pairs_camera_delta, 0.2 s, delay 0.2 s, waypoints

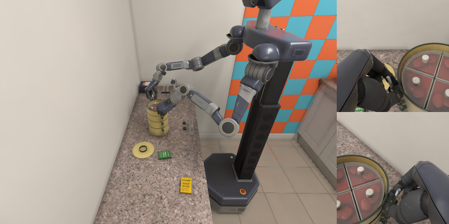R -106 -82 1245, 20 96 21, -91 26 -31, 0, tips 16 35 124, 16 56 126, 6 44 69, -10 40 61, -21 39 56. L -42 2 1124, -15 51 84, 91 -26 32, 0, tips 16 -36 124, 16 -56 125, 6 -43 68, -10 -40 60, -21 -40 54. Base. Camera 872, -3 -81 -58

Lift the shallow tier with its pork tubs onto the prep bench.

R: position x=+0 y=-6 z=-2 rotation rx=+0.1 ry=+0.0 rz=+0.1 thumb thumb_x=+1 thumb_y=+16 thumb_z=-6 index index_x=+3 index_y=-16 index_z=-7 middle middle_x=+0 middle_y=+0 middle_z=-3 ring ring_x=+0 ring_y=+0 ring_z=-3 little little_x=+0 little_y=+1 little_z=-3 | L: position x=+0 y=-4 z=-5 rotation rx=-0.1 ry=-0.3 rz=-0.1 thumb thumb_x=+1 thumb_y=-17 thumb_z=-6 index index_x=+3 index_y=+15 index_z=-6 middle middle_x=+0 middle_y=+0 middle_z=-3 ring ring_x=+0 ring_y=-1 ring_z=-2 little little_x=+0 little_y=-1 little_z=-2 | base forward=+0 left=+0 turn_left=+0.0
